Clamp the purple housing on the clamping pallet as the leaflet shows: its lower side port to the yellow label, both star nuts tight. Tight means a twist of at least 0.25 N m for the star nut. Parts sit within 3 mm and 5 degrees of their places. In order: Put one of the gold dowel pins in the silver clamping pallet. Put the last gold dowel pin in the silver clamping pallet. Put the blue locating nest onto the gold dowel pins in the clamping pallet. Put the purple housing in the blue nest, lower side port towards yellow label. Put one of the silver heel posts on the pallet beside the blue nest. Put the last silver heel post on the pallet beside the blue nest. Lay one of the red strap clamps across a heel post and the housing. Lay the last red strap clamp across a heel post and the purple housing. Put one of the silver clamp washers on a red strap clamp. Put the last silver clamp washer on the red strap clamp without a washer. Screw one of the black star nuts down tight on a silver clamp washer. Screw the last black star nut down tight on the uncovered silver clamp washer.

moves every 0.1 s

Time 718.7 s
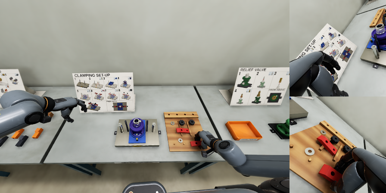C547 R578663311500600503497497600022t516526623i525565625m506565624r487540561e622547252 L410616328503600501453502412057t517490624i527416625m506416625r487460567e367548226 E496547

R501485500i499485495r500501497
R500480500
R499478500
R499482500r500501498
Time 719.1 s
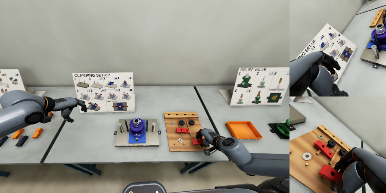C547 R578655311500600503497497600022t516526623i525565625m506565624r487541558e621540250 L410616328503600501453502412057t517490624i527416625m506416625r487460567e367548226 E496547

hold
R500498500
hold
hold
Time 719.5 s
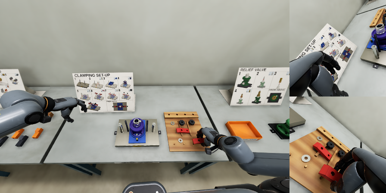C547 R578653311500600503497497600022t516526623i525565625m506565624r486542556e621538249 L410616328503600501453502412057t517490624i527416625m506416625r487460567e367548226 E496547

R498492501
R493483504
R483477510501500500500
R473475515502500500500
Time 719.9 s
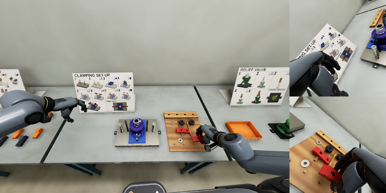C547 R575647314500600504497496600022t516526623i525565625m506565624r486542556e621535248 L410616328503600501453502412057t517490624i527416625m506416625r487460567e367548227 E496547

R467476521
R464478525502500500500
R462481526503500500500e500517524
R461483526503500501500e496521530
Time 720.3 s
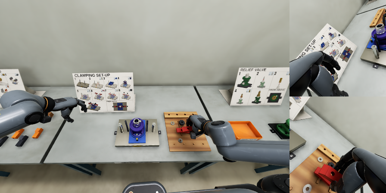C547 R559638324500600507497493600022t516526623i525565625m506565624r486542556e621541255 L410616328503600501453502412057t517490624i527416625m506416625r487460567e367548226 E496547

R460484527503500501500
R459484525504501500500
R457483521505501500500
R456483515505500501500
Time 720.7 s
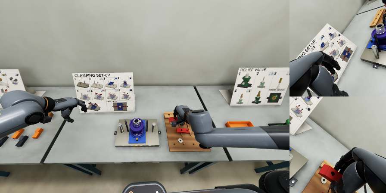C547 R541631335499599512498488599022t516526623i525565625m506565624r486542556e617552270 L410616328503600501453502412057t517490624i527416625m506416625r487460567e367548226 E496547

R455483505506500501500e482524533
R455483495507501501500e480523532
R456484485506501501500
R457487478505500501500
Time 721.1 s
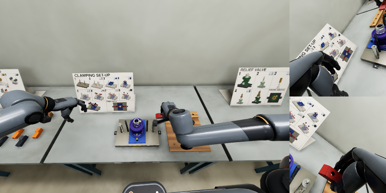C547 R521624334498598521500479598022t516526623i525565625m506565624r486542556e609563284 L410616328503600501453502412057t517490624i527416625m506416625r487460567e367548226 E496547

R459493483504500501500
R463500491
R473506497501500500500
R485509500
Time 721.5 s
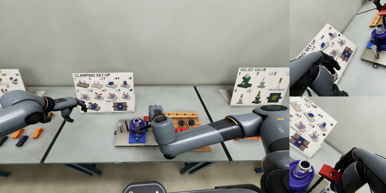C547 R506623330497597525500475597022t516526623i525565625m506565624r486542556e597575294 L410616328503600501453502412057t517490624i527416625m506416625r487460567e367548226 E496547

R495506500
hold
hold
hold
